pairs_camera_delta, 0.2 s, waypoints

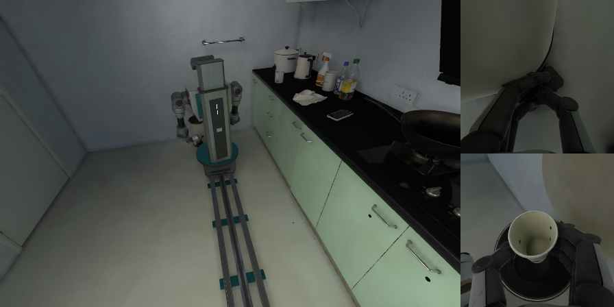R -384 -493 2266, -69 27 67, 32 -72 62, 49, tips 0 -38 145, 23 30 147, 0 29 147, -23 27 146. L -347 -93 2421, 23 39 89, 83 40 -39, 0, tips 0 -1 142, 23 11 140, 0 -11 149, -23 8 139. Base. Camera 1422, -6 -79 -61

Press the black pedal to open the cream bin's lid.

R: position x=+0 y=+2 z=+0 grip=-14 thumb thumb_x=+0 thumb_y=+3 thumb_z=+0 index index_x=+0 index_y=-3 index_z=-1 middle middle_x=+0 middle_y=-4 middle_z=-1 ring ring_x=+0 ring_y=-1 ring_z=+1 | L: position x=+1 y=+1 z=+2 rotation rx=+0.4 ry=+0.1 rz=-0.1 grip=+1 thumb thumb_x=+0 thumb_y=-6 thumb_z=-3 index index_x=+0 index_y=-7 index_z=+4 middle middle_x=+0 middle_y=+14 middle_z=-6 ring ring_x=+0 ring_y=-5 ring_z=+4 | base forward=+0 left=+0 turn_left=+0.0
